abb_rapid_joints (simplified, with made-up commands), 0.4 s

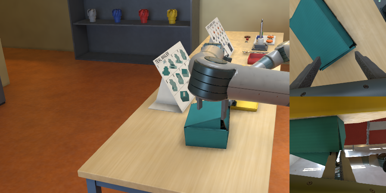R joints 52 70 -82 114 -3 45 -107, 458 -164 881, 3 100 0, -98 3 21, 11. L joints 107 36 -98 124 102 -70 -26, 488 69 943, 3 -24 -97, -92 36 -12, 98. Torso joints 602. Base. Camera 282 1271 1511, 35 -86 -38, -93 -35 -5
T_ROB_R: MoveAbsJ [51.7,69.8,-81.9,113.9,-2.7,44.5,-106.7], v10, fine, tool0;
T_ROB_R: g_MoveTo 11.0;
T_ROB_L: MoveAbsJ [107.3,36.0,-97.8,123.6,101.7,-70.4,-25.8], v10, fine, tool0;
T_ROB_L: g_MoveTo 98.4;
Set_torso [601.6];
Set_base [0.0,0.0,0.0];

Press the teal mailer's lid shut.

T_ROB_R: MoveAbsJ [51.5,69.6,-81.9,113.5,-2.7,44.7,-106.9], v10, fine, tool0;
T_ROB_L: MoveAbsJ [102.3,37.2,-97.7,125.4,96.4,-65.5,-38.1], v80, fine, tool0;
T_ROB_L: g_MoveTo 115.1;
Set_torso [603.6];
Set_base [0.0,0.1,0.0];
